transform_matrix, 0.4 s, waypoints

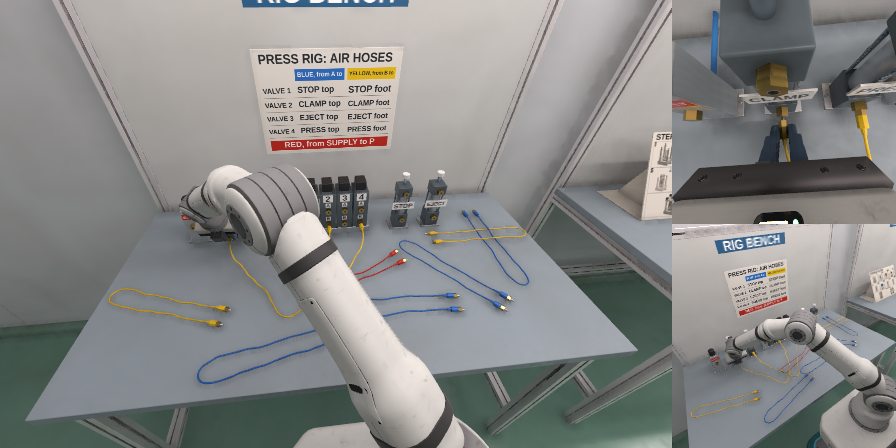R 669 400 855, 48 0 -88, 0 -100 0, 12. Base. Head -6 40. Camera 8 141 1431, 76 -8 -64, -10 -99 0
matrix: 0.876 0.003 0.482 0.669 0.005 -1.000 -0.002 0.400 0.482 0.004 -0.876 0.855; gripper: 0.012
base: 0.000 0.000 0.000
head: -0.103 0.697

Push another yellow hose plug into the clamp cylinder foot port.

matrix: 0.873 0.005 0.488 0.677 0.005 -1.000 0.002 0.400 0.488 0.001 -0.873 0.856; gripper: 0.000
head: -0.102 0.698
